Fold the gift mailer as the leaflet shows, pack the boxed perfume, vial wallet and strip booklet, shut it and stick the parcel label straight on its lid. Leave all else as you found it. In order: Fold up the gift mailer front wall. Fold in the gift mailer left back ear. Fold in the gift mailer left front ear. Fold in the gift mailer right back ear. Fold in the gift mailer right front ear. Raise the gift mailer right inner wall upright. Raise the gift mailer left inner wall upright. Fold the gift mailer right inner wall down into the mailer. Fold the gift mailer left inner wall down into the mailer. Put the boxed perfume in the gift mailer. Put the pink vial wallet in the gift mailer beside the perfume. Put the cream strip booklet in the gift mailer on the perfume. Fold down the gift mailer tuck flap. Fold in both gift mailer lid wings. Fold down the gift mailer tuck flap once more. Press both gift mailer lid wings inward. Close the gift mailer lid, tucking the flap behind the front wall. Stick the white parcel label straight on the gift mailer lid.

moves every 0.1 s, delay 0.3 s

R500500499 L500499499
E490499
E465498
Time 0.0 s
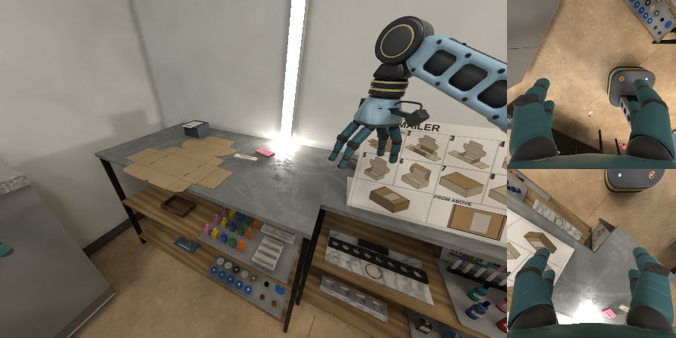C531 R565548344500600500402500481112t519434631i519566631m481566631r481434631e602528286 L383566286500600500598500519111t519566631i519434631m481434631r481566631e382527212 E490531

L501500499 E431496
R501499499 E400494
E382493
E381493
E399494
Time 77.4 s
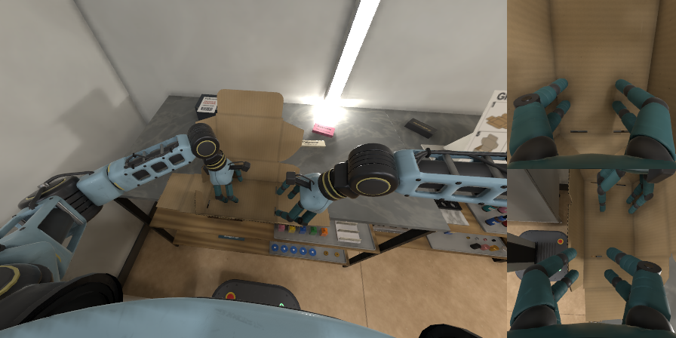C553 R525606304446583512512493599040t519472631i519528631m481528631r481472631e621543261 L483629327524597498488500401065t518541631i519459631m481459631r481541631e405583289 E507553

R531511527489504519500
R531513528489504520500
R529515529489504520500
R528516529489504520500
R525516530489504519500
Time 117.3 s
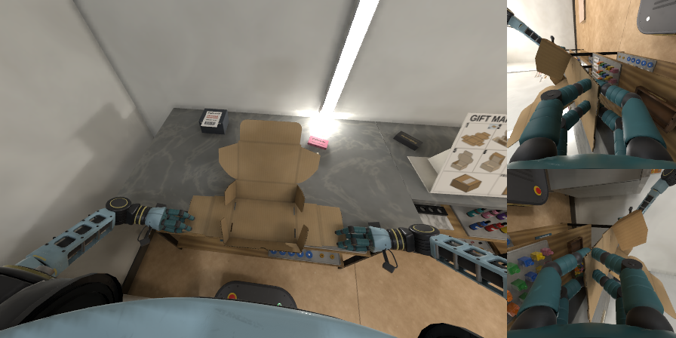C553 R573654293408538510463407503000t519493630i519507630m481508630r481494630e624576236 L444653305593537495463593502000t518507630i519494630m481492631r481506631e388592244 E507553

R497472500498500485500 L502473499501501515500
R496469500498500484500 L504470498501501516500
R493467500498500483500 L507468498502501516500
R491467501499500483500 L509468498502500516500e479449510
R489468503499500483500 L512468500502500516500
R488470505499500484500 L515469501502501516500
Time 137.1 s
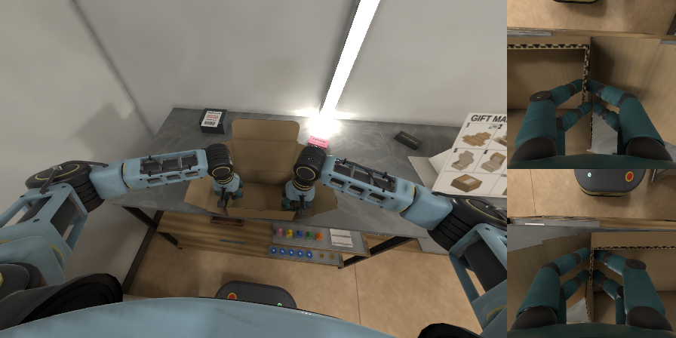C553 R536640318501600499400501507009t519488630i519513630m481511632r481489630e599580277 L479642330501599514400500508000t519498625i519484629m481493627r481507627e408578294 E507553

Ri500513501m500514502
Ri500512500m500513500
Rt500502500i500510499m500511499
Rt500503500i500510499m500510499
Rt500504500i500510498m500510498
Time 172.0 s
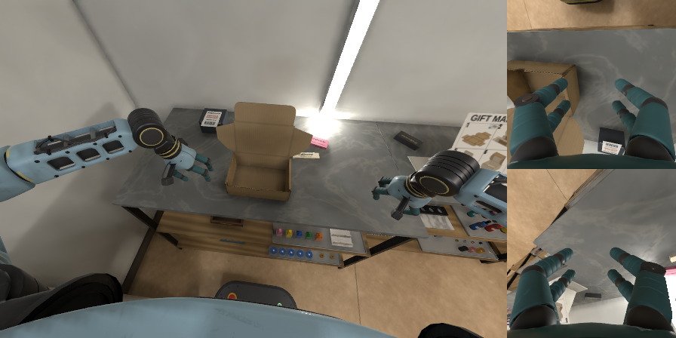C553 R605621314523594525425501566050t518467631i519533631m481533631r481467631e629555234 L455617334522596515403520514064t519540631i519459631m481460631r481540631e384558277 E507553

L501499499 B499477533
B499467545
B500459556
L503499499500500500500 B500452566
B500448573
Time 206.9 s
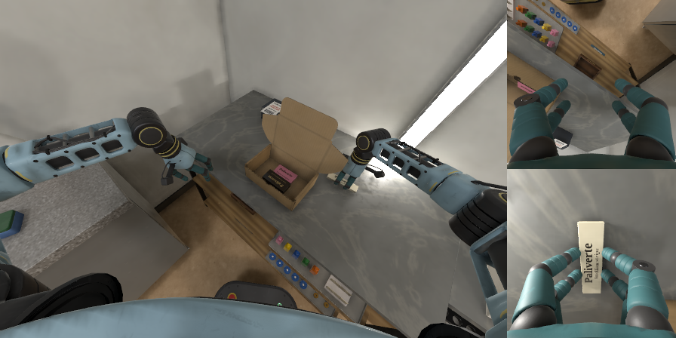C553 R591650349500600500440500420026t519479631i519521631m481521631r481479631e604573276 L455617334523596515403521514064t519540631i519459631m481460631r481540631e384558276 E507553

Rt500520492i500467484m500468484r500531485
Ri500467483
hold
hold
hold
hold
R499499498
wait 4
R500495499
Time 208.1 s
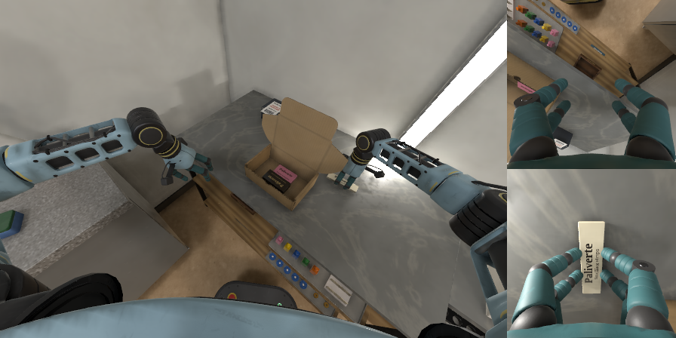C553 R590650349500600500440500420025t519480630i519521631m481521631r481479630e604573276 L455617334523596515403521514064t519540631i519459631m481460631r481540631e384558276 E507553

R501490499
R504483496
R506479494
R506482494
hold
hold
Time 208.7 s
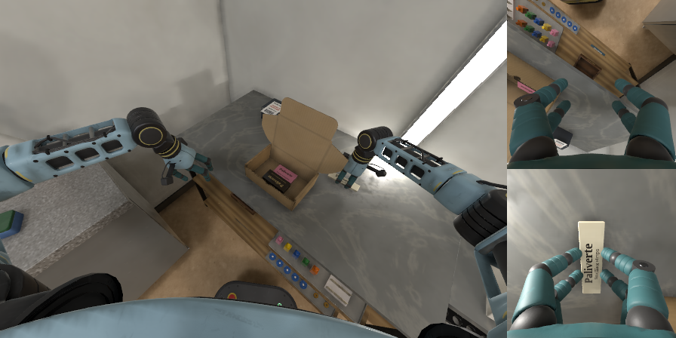C553 R591646348500600500440500420025t519480630i519521631m481521631r481479630e606572275 L455617334523596515403521514064t519540631i519459631m481460631r481540631e384558276 E507553

hold
hold
R509490485
R517481471
R518474458e533483464
R511471452
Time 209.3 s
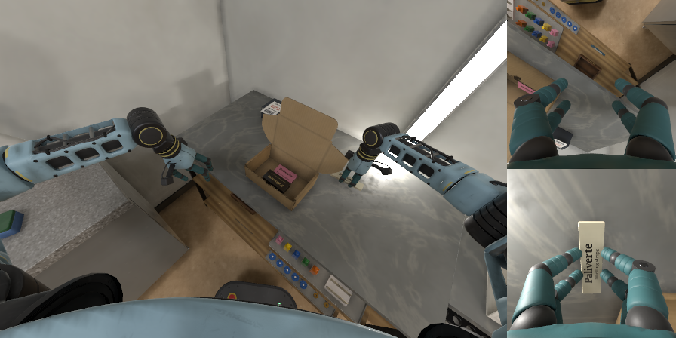C553 R592643347500600500440500420025t519480630i519521631m481521631r481479630e608570273 L455617334523596515403521514064t519540631i519459631m481460631r481540631e384558276 E507553

R498472450499501500500
R485473450499502500500
R474476452
R465479456499503501500
R456482466
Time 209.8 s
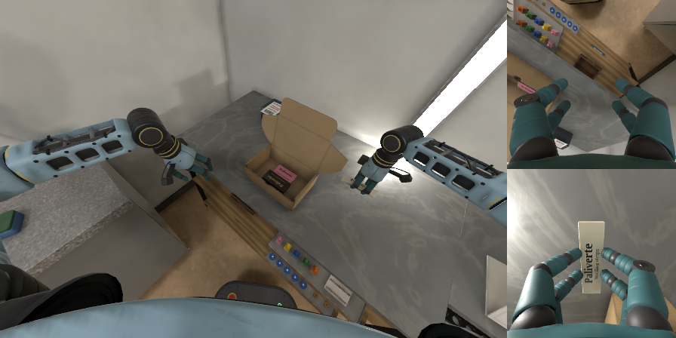C553 R596634332501600501439501421025t519480630i519521631m481521631r481480630e620564259 L455617334523596515403521514064t519540631i519459631m481460631r481540631e384558277 E507553

R449484476499503501500
R443487489
R440489500499502500500
R440491510499502501500e477508541
R441493516
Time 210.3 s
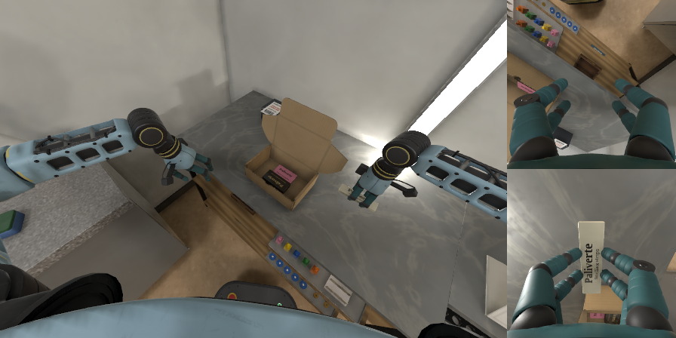C553 R579626318501600501436501423025t519480630i519521631m481521631r481480630e622563255 L455617334523596515403521514064t519540631i519459631m481460631r481540631e384558277 E507553

R443495521500502501500
R444496524500502500500
R446497527
R447498531
R447498535
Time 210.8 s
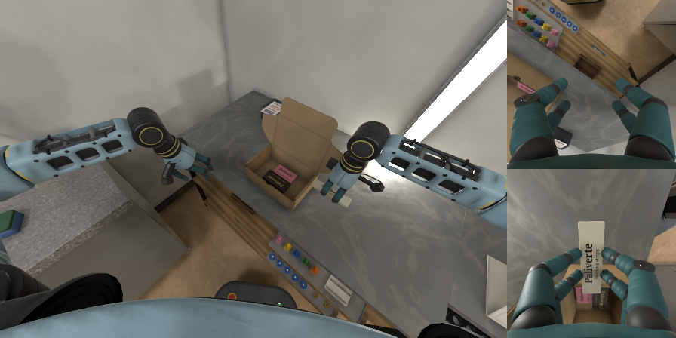C553 R557623324500600500434500425025t519480630i519521631m481521631r481480630e612566271 L455617334523596515403520514064t519540631i519459631m481460631r481540631e384558276 E507553

R448500537
R449503538
R453508536
R460520531
R469532524e457508513
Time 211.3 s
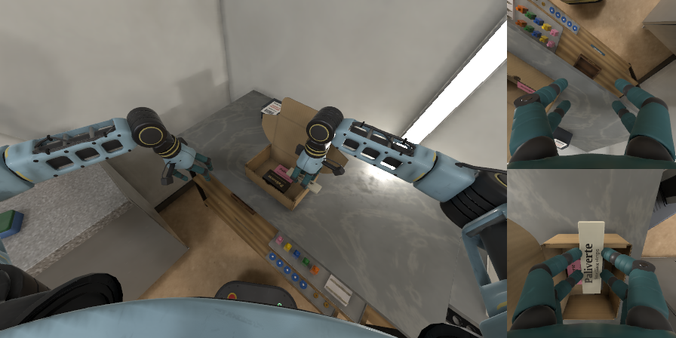C553 R539623336501600499433500425025t519480630i519521631m481521631r481480630e593568286 L455617334523596515403520514064t519540631i519459631m481460631r481540631e384558276 E507553

R479540515
R488542508
R495537504
R499529501
R501518500
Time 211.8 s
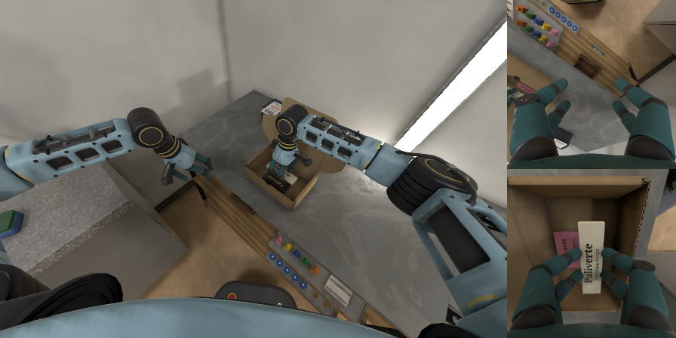C553 R525633346501600499433500425025t519480630i519521631m481521631r481480630e577571292 L455617334523596515403521514064t519540631i519459631m481460631r481540631e385558276 E507553

hold
hold
R501501499
hold
hold
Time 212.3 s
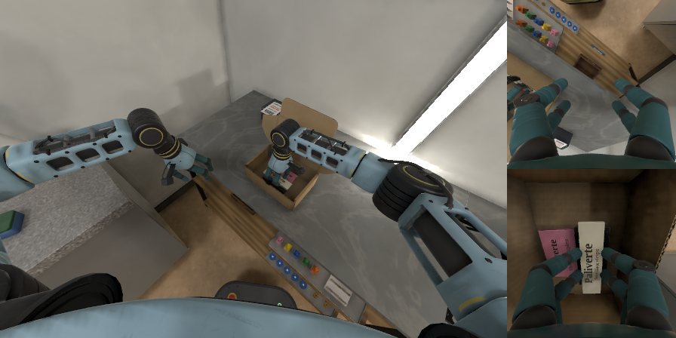C553 R524642347501600500434500425025t519480630i519521631m481521631r481480630e575575291 L455617334523596515403521514064t519540631i519459631m481460631r481540631e384558276 E507553

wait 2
Rt500510496i500482493m500482493r500517494
R501496498t500499500i500499500m500499500r500499500
R501479499t500498500i500502500m500502500r500498500
R502460499501500501500t500497500i500504500m500504500r500496500
R504445499503500501500t500494500i500507500m500507500r500495500
R507438498506499501500t500493501i500507500m500507500r500494500
R511436498509499502500t500496501i500504500m500505500r500496500e528474498
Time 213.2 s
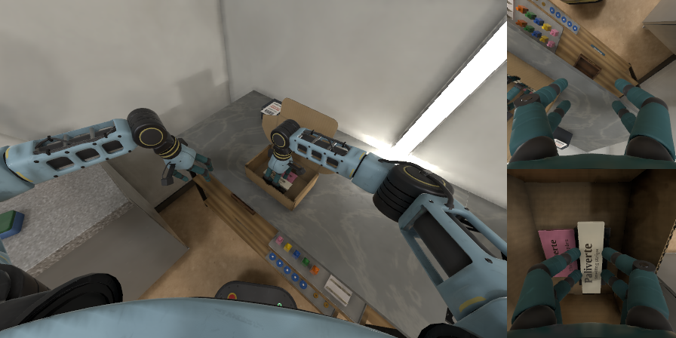C553 R524638347500600500433500425030t519477630i519523631m481523631r481476631e576573291 L455617334523596515403521514064t519540631i519459631m481460631r481540631e384558276 E507553

R514436498511499503500m500502500
R515435499513499503500
R515435500514499503500
R515435502514498503500
R515435504514498503500
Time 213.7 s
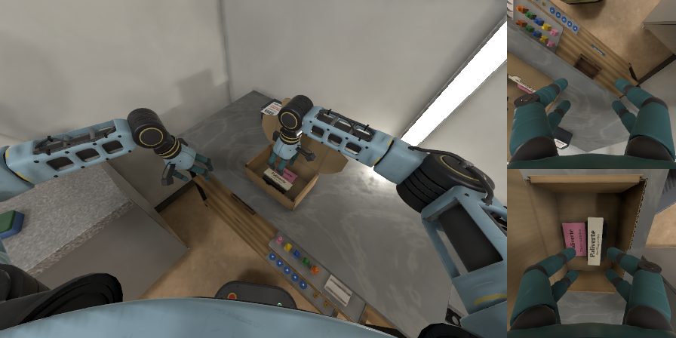C553 R527617347498599510434506425041t519471631i519529631m481529631r481472631e587564290 L455617334523596515403521514064t519540631i519459631m481460631r481540631e384558276 E507553

R515435506513498503500
R515435509513499503500
R519440515512499503500
R524447523511499503500
R531460532508499502500
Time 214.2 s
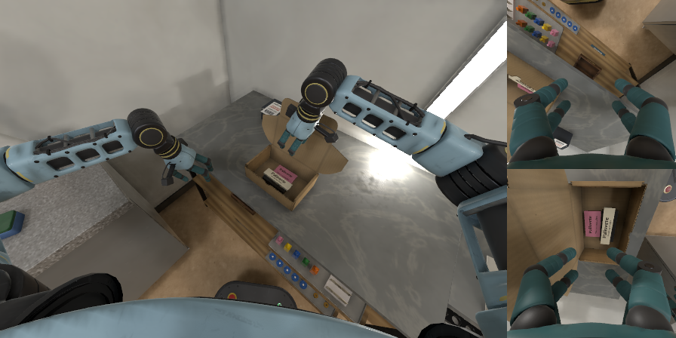C553 R532592349493596528435517426041t519471631i519529631m481529631r481471631e595556287 L455617334523596515403521514064t519540631i519459631m481460631r481540631e384558276 E507553

R535475538e501487499 Le501501501
R530496531
R520513520
R512527509
R507531502
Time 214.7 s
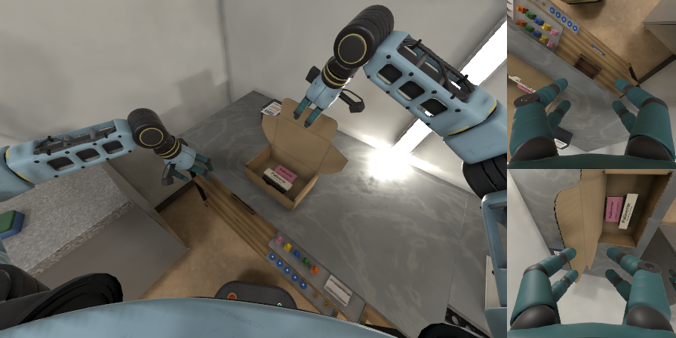C553 R542575361490592539435523427041t519471631i519529631m481529631r481471631e597550286 L455617334523596515403521514064t519540631i519459631m481460631r481540631e384558276 E507553

R504524499
R502514499
hold
hold
hold
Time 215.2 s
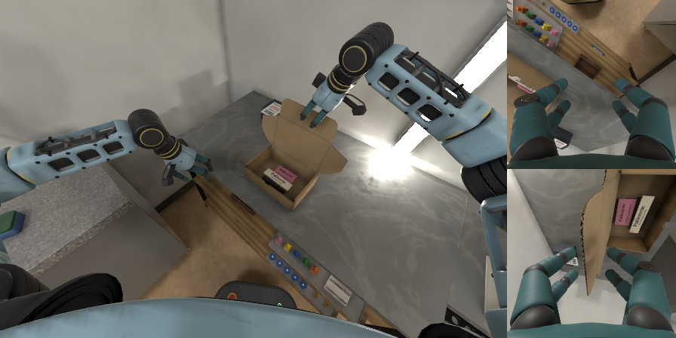C553 R546584364490591539435524428041t519471631i519529631m481529631r481471631e599554285 L455618334523596515403521514064t519540631i519459631m481460631r481540631e384559276 E507553

hold
Rt500505500i500495500m500495500r500504500
hold
Rt500505500i500495500m500495500
Rt500505500i500495500m500495500r500504500
Rt500505500i500495500m500495500r500504500
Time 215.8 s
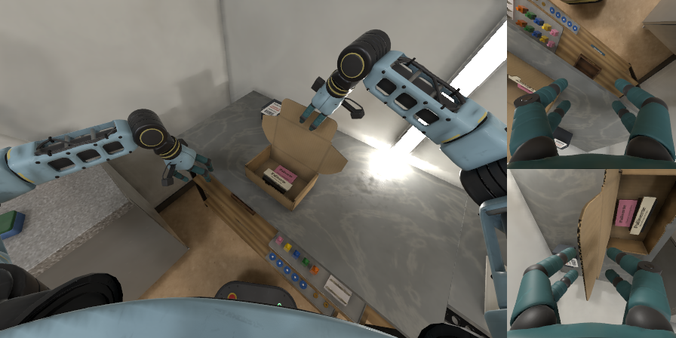C553 R546585364490591539435524428037t519474631i519527631m481527631r481473631e599554285 L455618334523596515403521514064t519540631i519459631m481460631r481540631e384559276 E507553

Rt500505500i500495500m500495500
Rt500505500i500495500m500495500r500504500
Rt500505500i500495500m500495500r500504500
Rt500505500i500495500m500495500
Rt500505500i500495500m500495500r500504500
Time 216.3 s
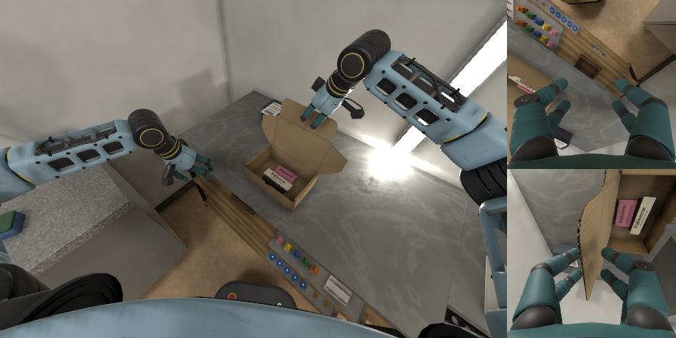C553 R546585364490591539435524428023t519481631i519520631m481520631r481478631e599554285 L455618334523596515403521514064t519540631i519459631m481460631r481540631e384559276 E507553

Rt500505500i500495500m500495500r500504501
Rt500505500i500495500m500495500
Rt500505500i500495500m500495500r500504500
Rt500505500i500495500m500495500r500505500
Rt500505500i500495500m500495500r500505500
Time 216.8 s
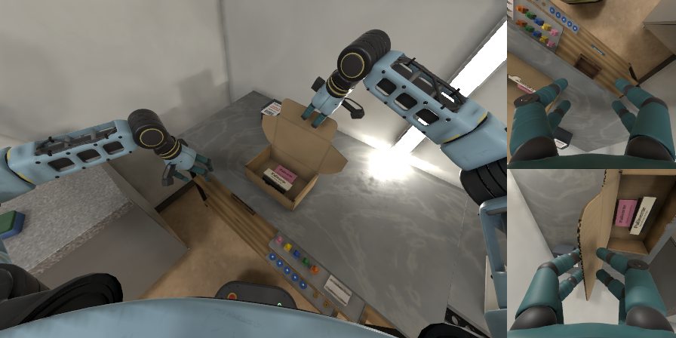C553 R546585364490591539435524428007t519490631i519512631m481513631r481484631e599554285 L455618334523596515403521514064t519540631i519459631m481460631r481540631e384559276 E507553

Rt499500500i500500499m500495500r500505500
Ri500500499m500496500r500503500
Rt500510495i500486493m500489494r500512494
Rt500518490i500473486m500478486r500524486
Rt500523486i500466478m500470478r500532478
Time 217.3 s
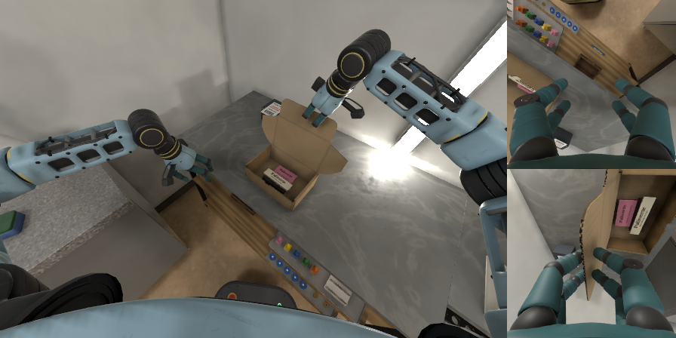C553 R546585364490591539435524428002t518492632i519510632m481507631r481488632e599554285 L455618334523596515403521514064t519540631i519459631m481460631r481540631e384559276 E507553

Rr500531480
Ri500468479m500472480
hold
hold
hold
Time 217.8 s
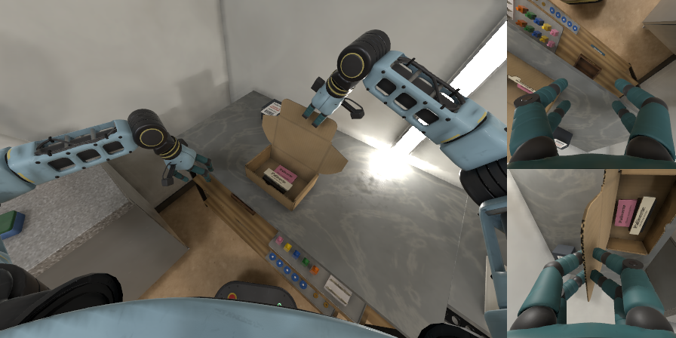C553 R546585364490591539435524428000t518495630i519508630m481504630r481491630e599554285 L455618334523596515403521514064t519540631i519459631m481460631r481540631e384559276 E507553

R501499499
hold
R502499499
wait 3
R497499495506500496500
R494500491511500491500
R491500488515500488500
R490501487516500486500
R490503487516500485500
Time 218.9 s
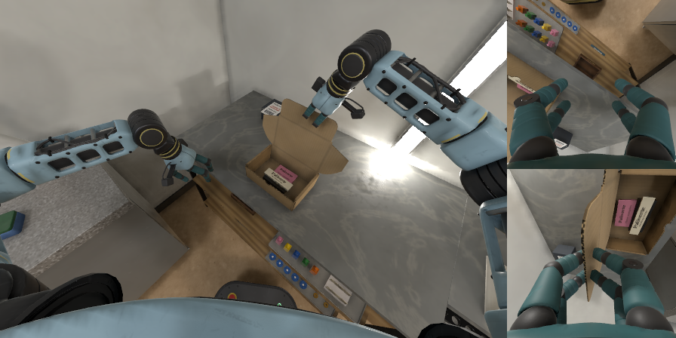C553 R546585364492591541436527428000t518495630i519508630m481504630r481491630e600555284 L455618334523596515403521514064t519540631i519459631m481460631r481540631e384559276 E507553

R490504488516499485500i500468478m500473481
R491506489516499485500
R492508489516499485500
R492510490516500485500m500475482r500531479
R492512490516500486500
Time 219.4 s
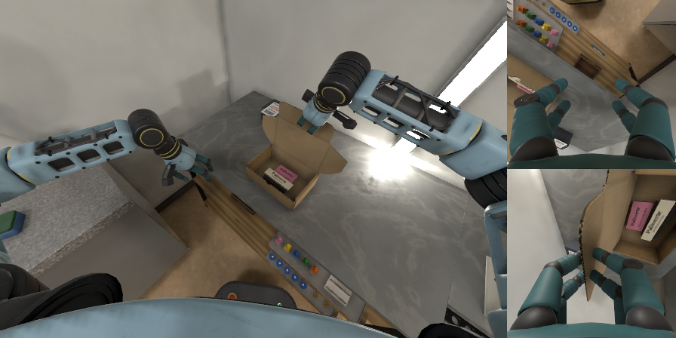C553 R543586360508580559443552437000t518495630i519508630m481503629r481490631e600555284 L455618334523596515403521514064t519540631i519459631m481460631r481540631e384559276 E507553

R495510493512499489500
Ri500469480m500476484r500532479
hold
R501506500
hold
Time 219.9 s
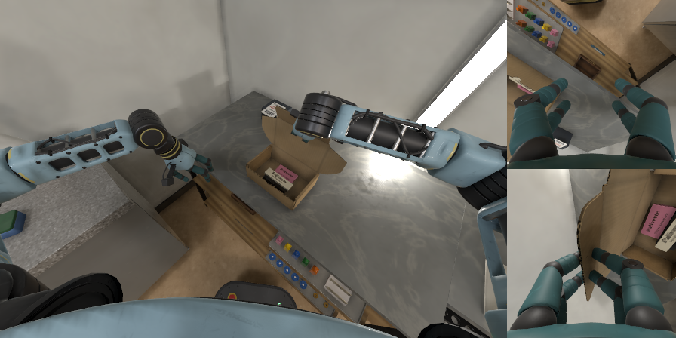C553 R540587358520564574454573449000t518494630i519507630m481502629r481490631e599556286 L455618334523596515403521514064t519540631i519459631m481460631r481540631e385559277 E507553

hold
hold
hold
R500508498503500497500
R498511496507500493500i500470480m500477485r500532478
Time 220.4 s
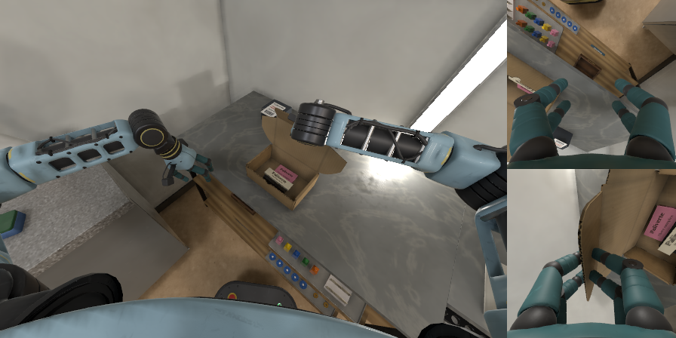C553 R540588357521563575455575450000t518494631i519507630m481502629r481490631e598556286 L455618334523596515403521514064t519540631i519459631m481460631r481540631e385559277 E507553

R496514494511500490500
R496516494512500488500
R496517494513500488500e489506506
R497517495513500487500
R498518496513500487500t500524486i500472481r500530480
